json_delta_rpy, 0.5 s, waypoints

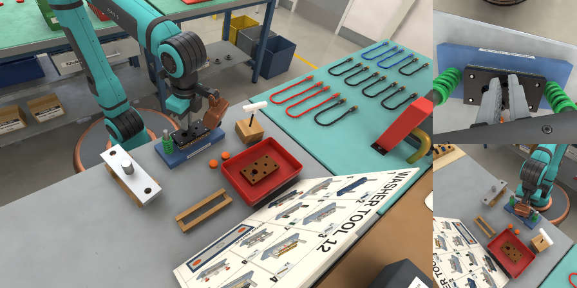R 451 135 77, -2 0 -100, -50 87 1, 11. Camera 892 -63 575, -51 37 -77, 52 85 6

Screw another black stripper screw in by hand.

{"arm": {"position": {"x": -0.1, "y": -0.1, "z": -0.1}, "rotation": {"roll": 0.0, "pitch": 0.1, "yaw": -51.4}, "grip": 0.07}}
